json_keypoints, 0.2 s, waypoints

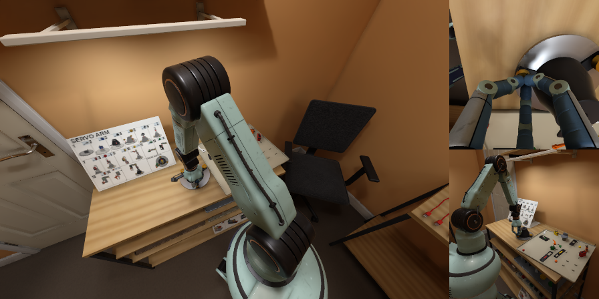R 401 -43 847, 1 -1 -100, 70 -71 1, 2, tips 0 -8 146, 9 3 146, -6 7 146. Base. Head -48 48. Camera 21 151 1553, 45 -50 -74, -74 -67 0
{"arm": {"points": [399.7, -42.5, 967.0, 393.6, -35.3, 846.9, 409.1, -51.1, 847.2], "thumb": [0.0, -8.4, 145.9], "index": [8.5, 3.2, 146.2], "middle": [-6.3, 7.1, 146.1]}, "base": [0.0, 0.0, 0.000], "head": [-0.839, 0.839]}

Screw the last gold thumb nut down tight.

{"arm": {"points": [400.3, -41.1, 964.5, 394.9, -31.1, 844.4, 407.7, -52.4, 844.6], "thumb": [0.0, -10.0, 146.2], "index": [8.7, 5.5, 146.4], "middle": [-8.9, 5.0, 146.3]}, "base": [0.1, 0.1, 0.000]}
